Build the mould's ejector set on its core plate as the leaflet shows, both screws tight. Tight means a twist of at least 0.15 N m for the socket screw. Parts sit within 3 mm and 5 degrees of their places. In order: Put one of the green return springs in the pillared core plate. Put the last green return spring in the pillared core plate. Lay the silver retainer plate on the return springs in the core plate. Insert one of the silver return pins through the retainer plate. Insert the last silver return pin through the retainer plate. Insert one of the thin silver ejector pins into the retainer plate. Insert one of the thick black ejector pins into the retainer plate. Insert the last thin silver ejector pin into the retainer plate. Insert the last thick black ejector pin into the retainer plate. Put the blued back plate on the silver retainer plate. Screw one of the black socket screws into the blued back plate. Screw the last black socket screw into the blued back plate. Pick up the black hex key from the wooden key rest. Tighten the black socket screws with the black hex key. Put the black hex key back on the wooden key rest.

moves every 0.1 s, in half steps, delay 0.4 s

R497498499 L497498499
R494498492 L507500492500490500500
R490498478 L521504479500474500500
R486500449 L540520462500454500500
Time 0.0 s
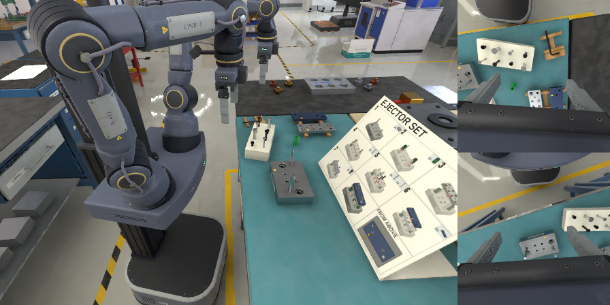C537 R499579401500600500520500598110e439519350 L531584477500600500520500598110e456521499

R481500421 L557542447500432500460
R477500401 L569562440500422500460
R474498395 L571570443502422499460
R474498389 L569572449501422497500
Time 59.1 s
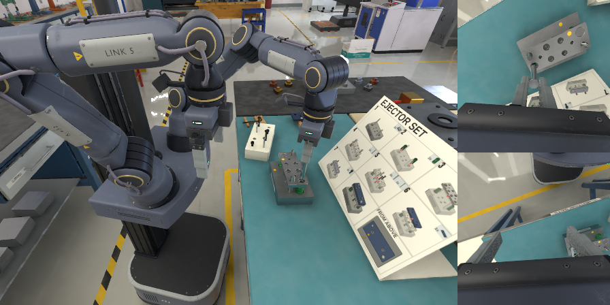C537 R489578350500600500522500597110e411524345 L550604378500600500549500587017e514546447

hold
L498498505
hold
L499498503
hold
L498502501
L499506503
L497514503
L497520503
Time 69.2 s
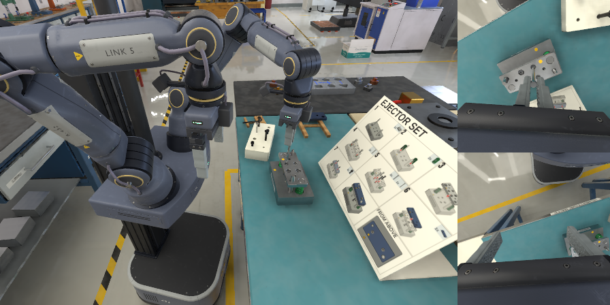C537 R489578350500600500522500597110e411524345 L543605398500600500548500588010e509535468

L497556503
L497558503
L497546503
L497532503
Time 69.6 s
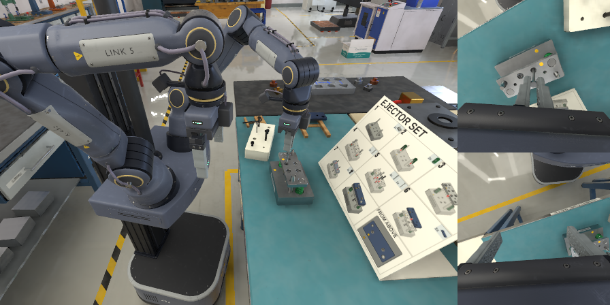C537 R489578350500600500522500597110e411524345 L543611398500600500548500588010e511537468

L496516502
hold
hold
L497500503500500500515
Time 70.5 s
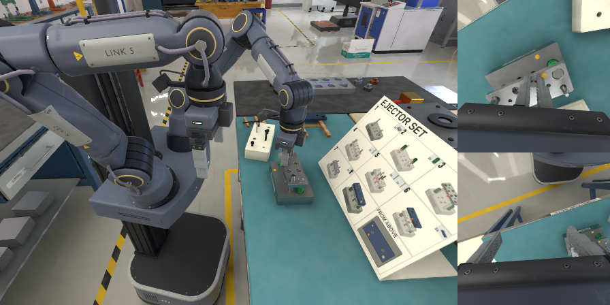C537 R489578350500600500522500597110e411524345 L542625398500600500549500587010e514540467

L498496501
L495482509
L493464523
L487448554
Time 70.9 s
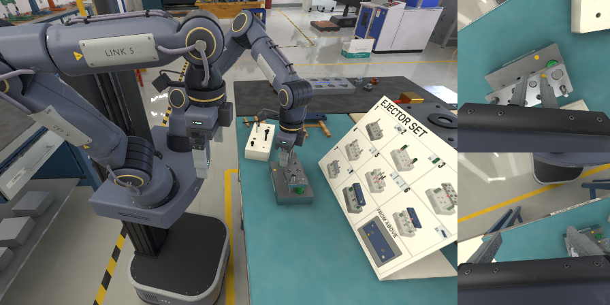C537 R489578350500600500522500597110e411524345 L542625398500600500549500587021e514540467

L482448585500500500507
L478466602
L477490605
L478500611e444478576
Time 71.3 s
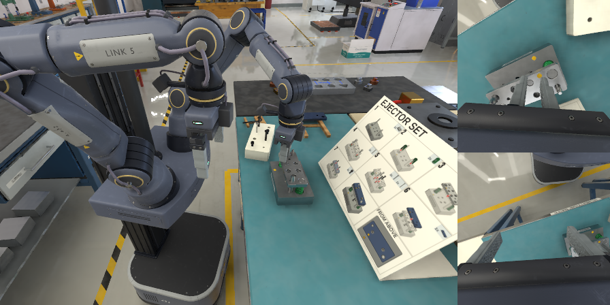C537 R489578350500600500522500597110e411524345 L541620401500600500549500587021e512538469

L478502611
L480502601
L482504590
L484510562
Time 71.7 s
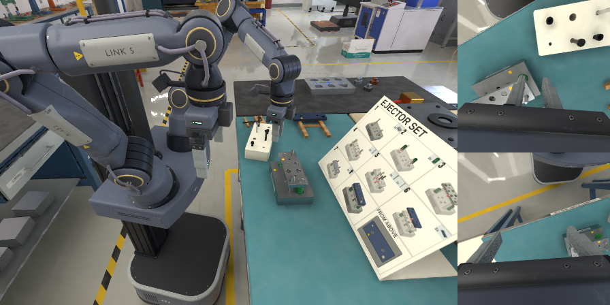C537 R489578350500600500522500597110e411524345 L537615422500600500549500587028e502531484

L491514533
L494510511
L497504503
hold
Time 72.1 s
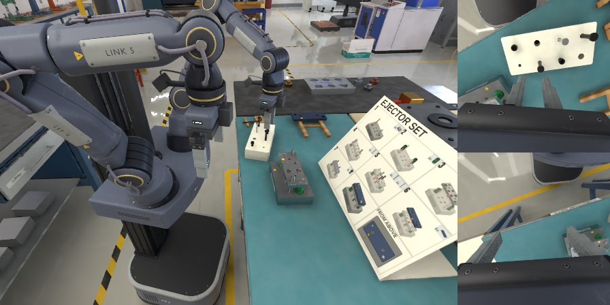C537 R489578350500600500522500597110e411524345 L534616442500600499549500587028e488527496

hold
L498512501
L498524501
L496530502
L496528502
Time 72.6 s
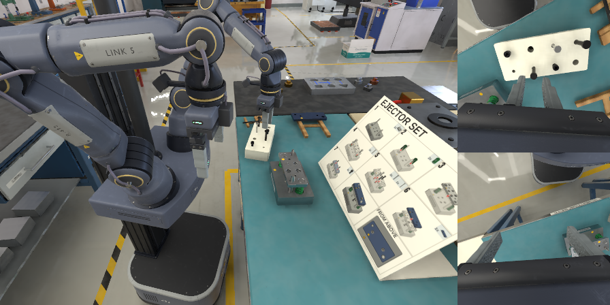C537 R489578350500600500522500597110e411524345 L533618444500600500549500587028e486526498

L496518502
hold
hold
L498498501500500500472
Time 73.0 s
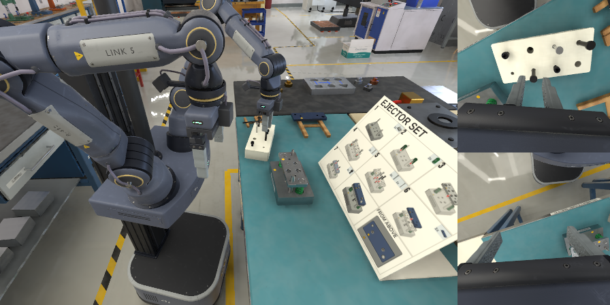C537 R489578350500600500522500597110e411524345 L533622444500600500549500587028e488527497

hold
hold
hold
hold
hold
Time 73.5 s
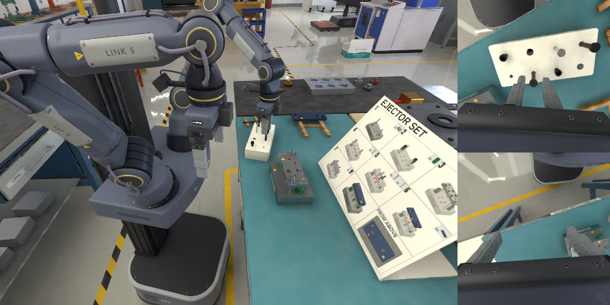C537 R489578350500600500522500597110e411524345 L533624444500600500549500587028e489527497

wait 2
L498480501
L498454501
L498420501
L498398496
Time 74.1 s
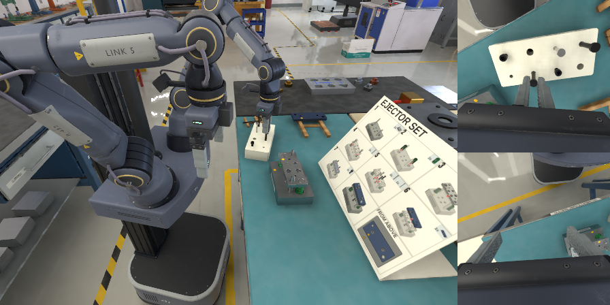C537 R489578350500600500522500597110e411524345 L533624444500600500549500587012e489527497

L504398474
L509412448
L514446415
L516476391
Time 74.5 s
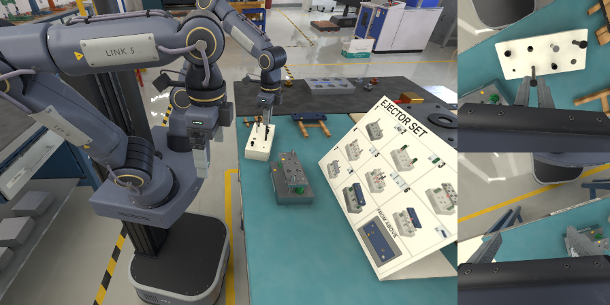C537 R489578350500600500522500597110e411524345 L533613444500600500549500587012e485526498

L520492381
L520492381e582532425
L522494384
L524500384
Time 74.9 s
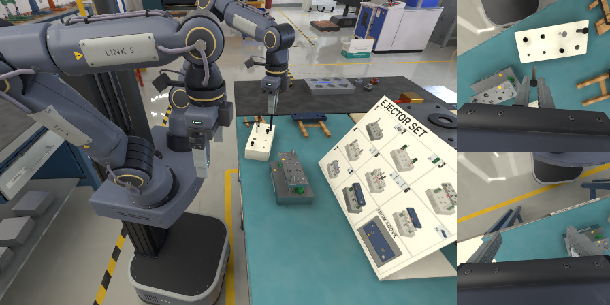C537 R489578350500600500523500597110e411524345 L535598432500600500549500587012e486525495

L524512393
L518522404
L510530436
L502530471
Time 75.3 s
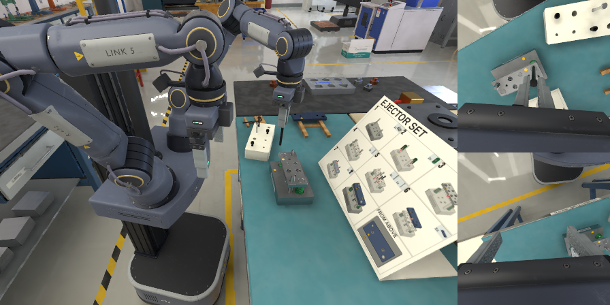C537 R489578350500600500522500597110e411524345 L540597407499600500549500587012e503531479

L499520492
hold
L499500503
hold
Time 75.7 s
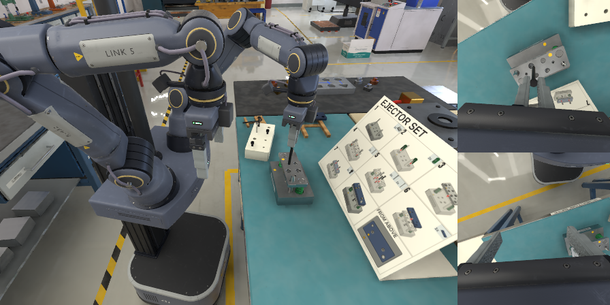C537 R489578350500600500522500597110e411524345 L543602390499600500549500587012e511538462

hold
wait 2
L499498503
hold
hold
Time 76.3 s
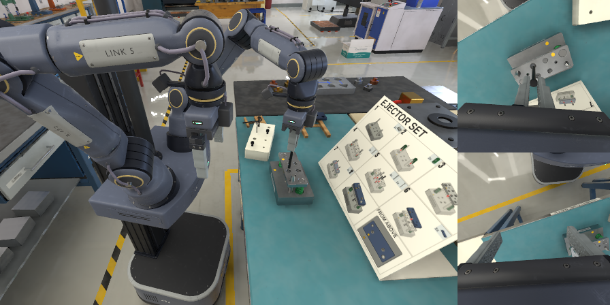C537 R489578350500600500523500597110e411524345 L543603390500600500549500587012e512539461

L498502501
L498504501
L497506499
L497504499
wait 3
L496504502
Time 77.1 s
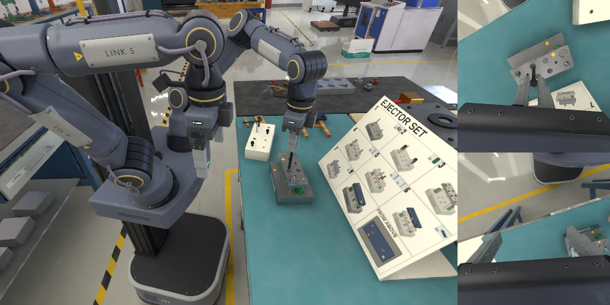C537 R489578350500600500522500597110e411524345 L543604389500600500549500587012e512539461

L496512502
L496522502
L499532503
L498542501
L496552502
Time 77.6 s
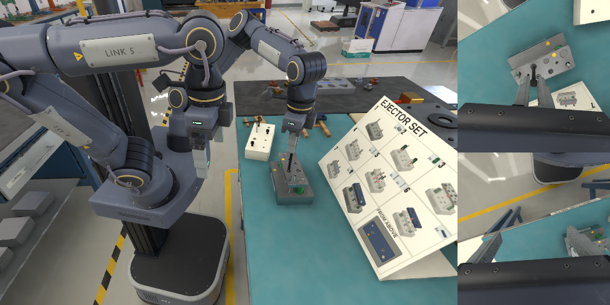C537 R489578350500600500522500597110e411524345 L543605389500600500549500587012e512539461

L496556502e519518498
L499554503
L501544502
L501530502
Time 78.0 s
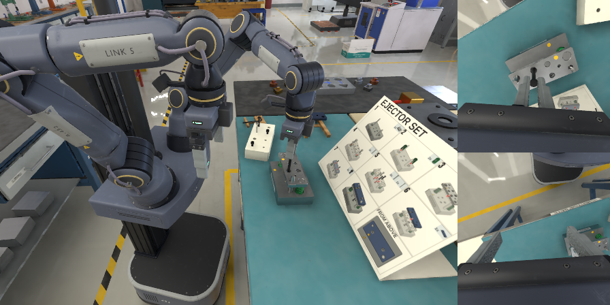C537 R489578350500600500522500597110e411524345 L543611389500600500549500587012e513540461

L499514503
hold
hold
hold
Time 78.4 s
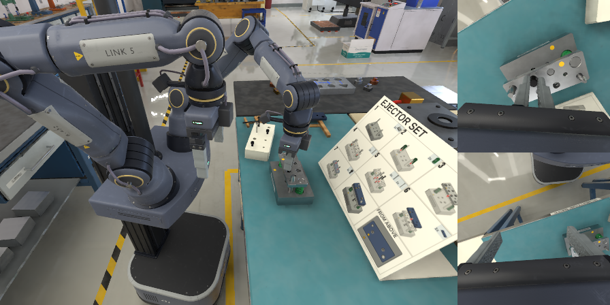C537 R489578350500600500522500597110e411524345 L543623389500600500549500587012e516544460

L498498501500500500514
L498498501500500500511
hold
hold
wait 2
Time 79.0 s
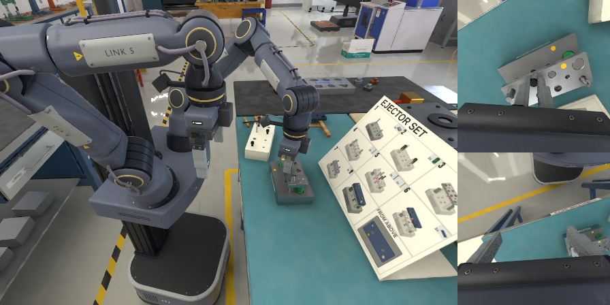C537 R489578350500600500523500597110e411524345 L543625389500600500549500587012e517544460

L497490508
L494476520
L487462543
L478456572
L471462597500500500503
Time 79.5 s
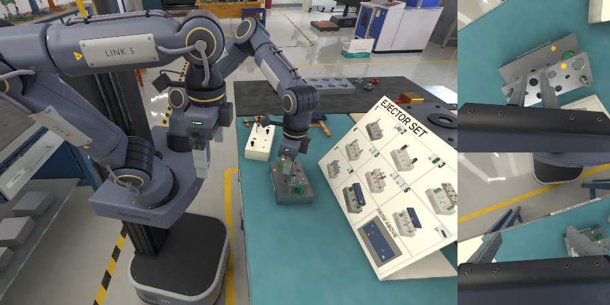C537 R489578350500600500522500597110e411524345 L543625389500600500549500587023e517544460

L471482610
L470498613
L473500609e447474581
L470496608
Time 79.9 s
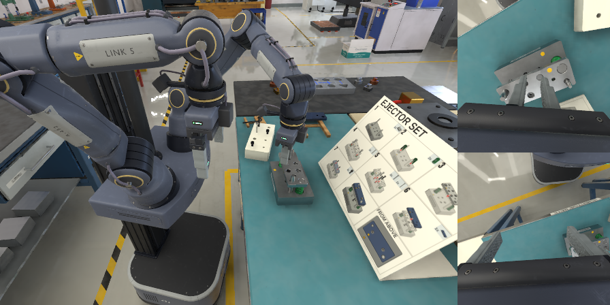C537 R489578350500600500522500597110e411524345 L541618397500600500549500587023e513539468

L470496608
L469496611
L471496610
L473498605
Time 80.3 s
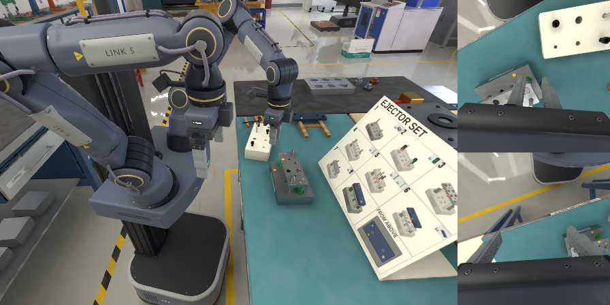C537 R489578350500600500523500597110e411524345 L535616420500600500549500587026e502531486

L473498600
L478502578
L488508547
L496512520
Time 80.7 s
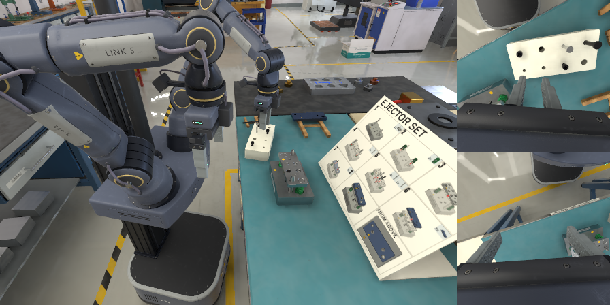C537 R489578350500600500522500597110e411524345 L529616442500600499549500587026e484525498

L499506507
hold
hold
hold
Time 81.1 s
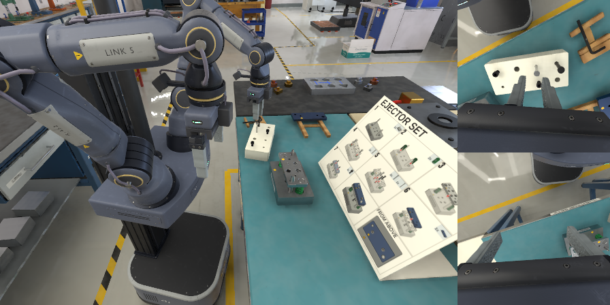C537 R489578350500600500523500597110e411524345 L525616458500600499549501587026e470522501

hold
hold
L499500498
hold
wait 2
